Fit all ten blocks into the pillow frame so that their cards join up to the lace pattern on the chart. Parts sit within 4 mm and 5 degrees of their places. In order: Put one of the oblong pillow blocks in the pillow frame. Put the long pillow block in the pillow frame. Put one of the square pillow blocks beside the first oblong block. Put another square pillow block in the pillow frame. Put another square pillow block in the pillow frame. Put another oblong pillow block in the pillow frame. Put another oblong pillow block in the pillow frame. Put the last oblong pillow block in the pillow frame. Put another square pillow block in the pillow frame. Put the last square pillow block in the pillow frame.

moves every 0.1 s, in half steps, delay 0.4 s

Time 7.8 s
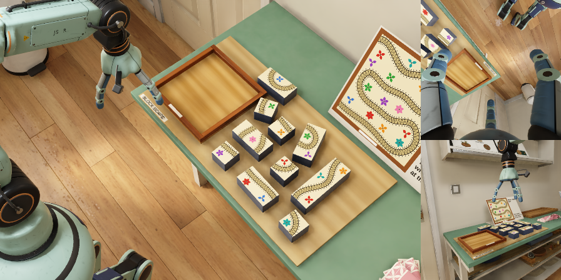C558 R430758450500600500412500547142t500418647i571541647m429541647e370666394

hold
B502498497
B507493488
B514486476
B520478464
B525473455
B529469448
B531466444
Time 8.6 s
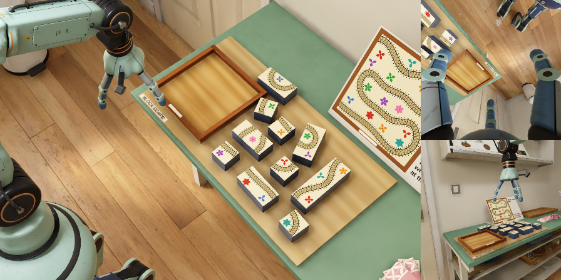C558 R435758449500600500414500551142t500418647i571541647m429541647e374666395

B532465443
B531466445
B529468447
B525473454
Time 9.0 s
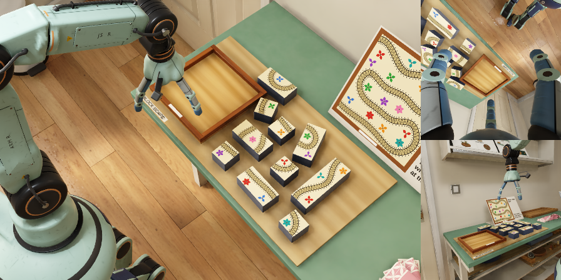C558 R462758442500600500423500563142t500418647i571541647m429541647e392666398

B521478462
B515484473
B508491485
hold
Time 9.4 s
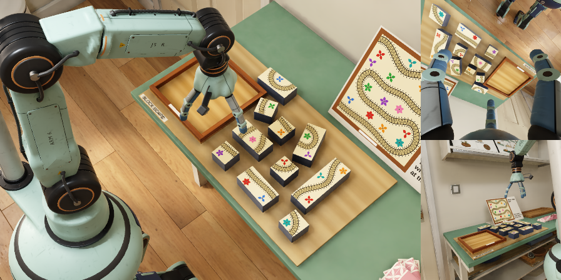C558 R488758430500600500434500575142t500418647i571541647m429541647e412666398

hold
hold
hold
hold
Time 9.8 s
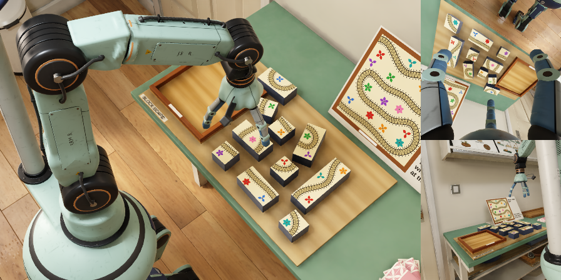C558 R496758425500600500438500578142t500418647i571541647m429541647e418666398

hold
hold
R502504505500502500500t500504500i496498500m504498500
R506508511500506500500t500512500i490494500m510494500
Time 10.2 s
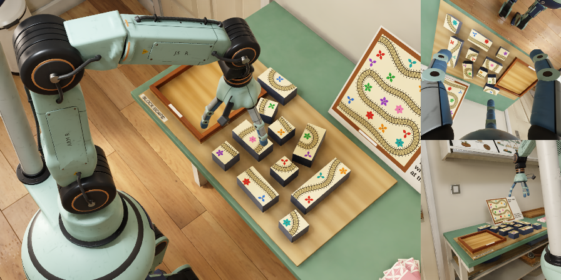C558 R495758425500600500438500578142t500418647i571541647m429541647e418666398

R508516523500512500500i490494500m510494500
R513524533500518500500t500510499i491495499m509495499
R516528541500524500500t500507500i491495500m509495500
R519532546500526500500t500506500i490495500m510495500
R521536551500528500500t500505500i491495500m509495500
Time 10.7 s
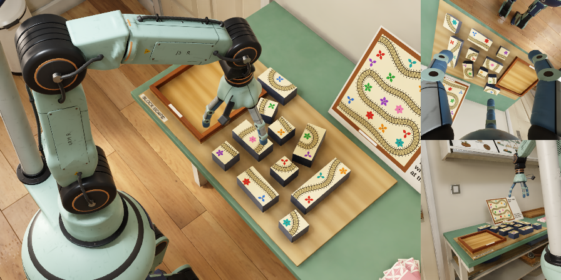C558 R495759427500600500439500579138t500423647i566538647m434538647e419666398

R522536549503528499500t500506500i496498500m504498500
R521538551503528499500t500507500i497498500m503498500
R521536551500528500500t500500501i495497500m505497500
R521538551500528500500t500512501i478487498m522487498
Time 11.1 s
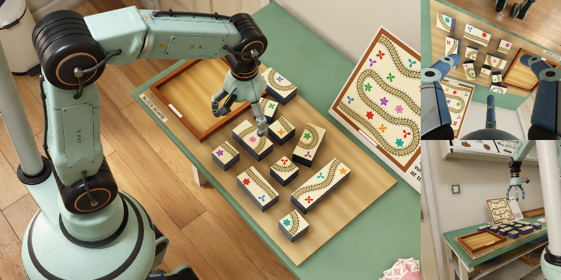C558 R499766436500600499455501590109t500435647i553531647m447531647e429669403

R521538551503530499500t500502500i500499500m500499500
R520536553503528499500t500509499i494496500m506496500
R521536551501528498500t500497499i511506500m489506500
R521538551500528500500
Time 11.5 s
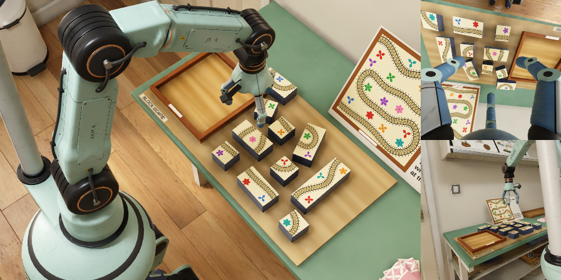C558 R504774448500600499476501597097t500440647i547528647m453528647e439672410

R521538551500530500500
R520538553503530499500
R521536551503528499500
R522536549501528498500
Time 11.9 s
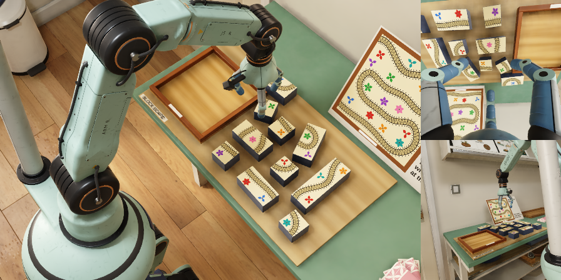C558 R508782459500600499497501600086t500446647i543525647m457525647e447678417

R523536550500528500500
R523536552502528501500
R520538553503528499500
R521536551501528498500
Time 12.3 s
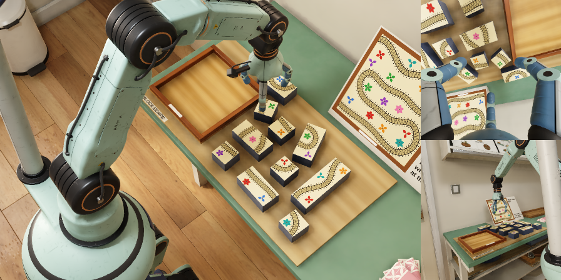C558 R513790470500600500520500598096t500444647i548527646m452527646e454685426

R521536551501528498500
R521538551501528498500
R521536551500528500500
R521534551502528501500
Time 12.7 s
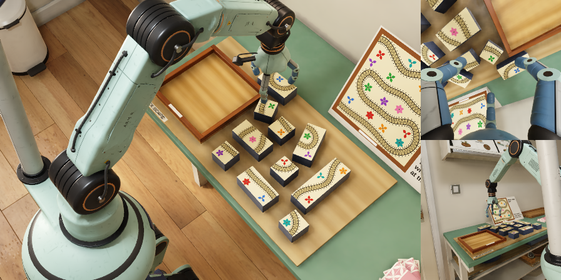C558 R518799482500600500540500591096t500444647i548528646m452528646e461695434

R520534547503526499500
R516530541501524498500
R515524534501518498500
R509518525501514498500
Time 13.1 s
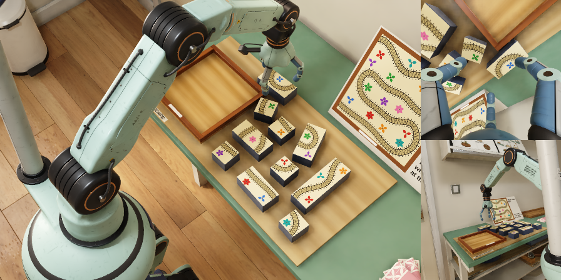C558 R522806493499600499559501581096t500444647i548528646m452528646e466706442

R507512516501508498500
R503504508502504501500
hold
hold
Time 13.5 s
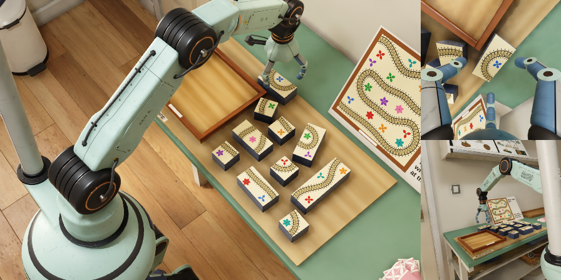C558 R526813502500600499572501570096t500444647i548528646m452528646e469715447

hold
R500510500
R501520498
R501526498
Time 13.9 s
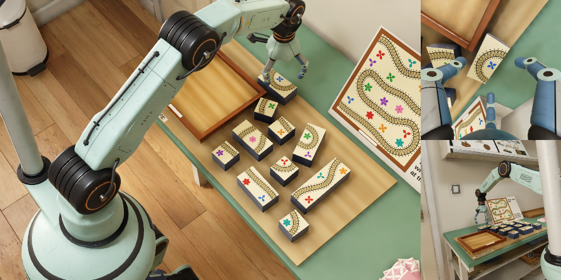C558 R526814503499600500574500567096t500444647i548528646m452528646e469716447

R501528498
R499528497
R501528498
R500524500
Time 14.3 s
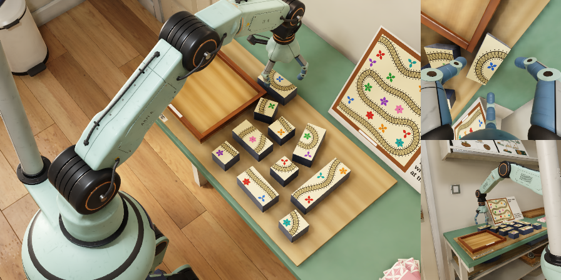C558 R526816503500600500574500567096t500444647i548528646m452528646e470718448

R500522500
R500514500
hold
hold
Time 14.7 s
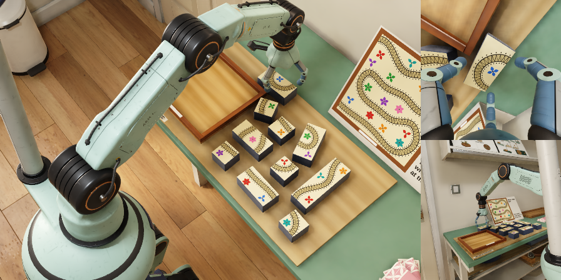C558 R526822503500600500574500567096t500444647i548528646m452528646e471721449

Rt500506500i495498500m505498500
hold
Ri495497500m505497500
Rt500504500i495497500m505497500
Rt500504500i496497500m504497500
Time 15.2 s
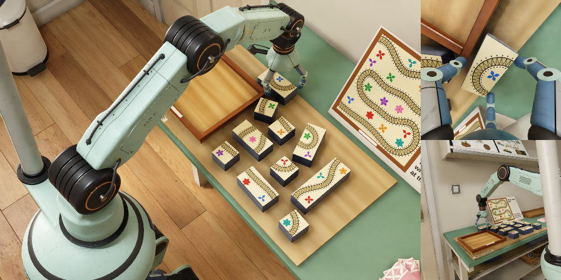C558 R526825503500600500574500567096t500444647i548528646m452528646e471722449

Rt500504500i496497500m504497500
Rt500505500i496497500m504497500
Rt500501500i496498500m504498500
Ri499500500m504498500
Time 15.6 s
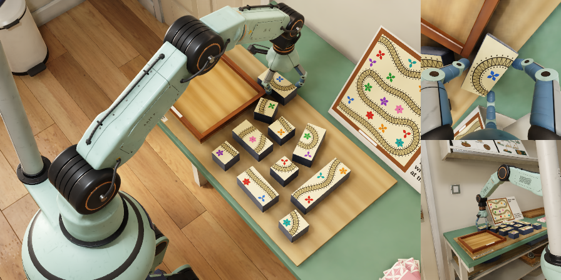C558 R526825503500600500574500567082t500451647i542524646m458524646e471722449

Rt500499500i501500500m504498500
Ri501500500m504497500
Rt500504500i496497500
Rt500509499i490494499m507495499
Rt500514498i485491497m511492497
Rm512492497
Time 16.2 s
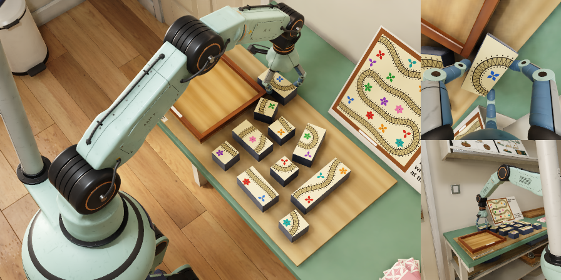C558 R526825503500600500574500567075t500452647i539523646m463522647e471722449

Rt500516497i490491497m512490496
Ri496491498m507490497
Rt500515497i498490499m504489498
hold
Ri498489499m503488499
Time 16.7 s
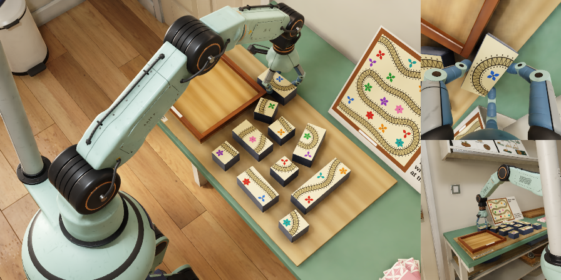C558 R526825503500600500574500567062t500453647i529521645m471521645e471722449

hold
R500498500i499489498m502488498
R500494500
R500488500m501488498
R500480500i500490499m500488498
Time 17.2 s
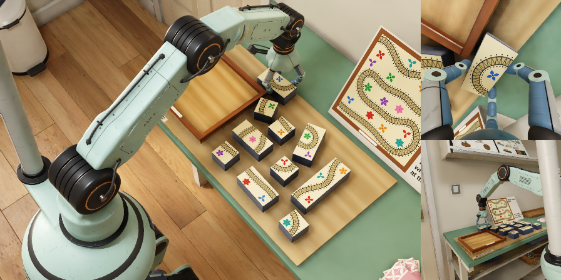C558 R526825503500600500574500567062t500453647i529519646m471520646e471722449

R501470498
R501462498
R498456499498498499500
R492456499498490499500
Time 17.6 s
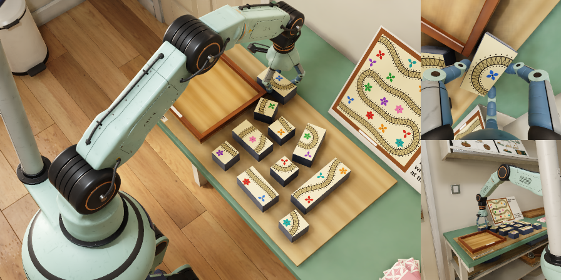C558 R526823503500600500574500567062t500452647i529519645m471519646e471721449

R486462499500482500500
R479476498500472500500
R474492496500466500500
R472500494499464502500
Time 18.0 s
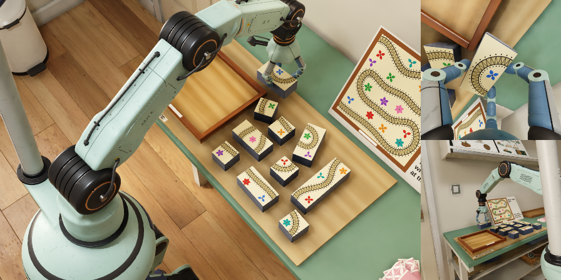C558 R526813502500600500572500570062t500452647i529519646m471518646e469715447

R472498494499464502500
R472500494499464502500
R472500494500464500500
R472500495500464500500
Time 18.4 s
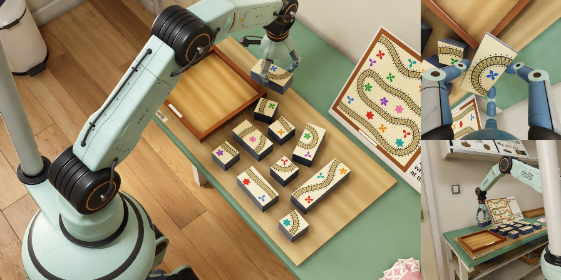C558 R521810502500600500556500583062t500452647i529519646m471518646e466711446

R474498494499464502500
R474500494499464502500
R472502494500464500500
R472500494500464500500
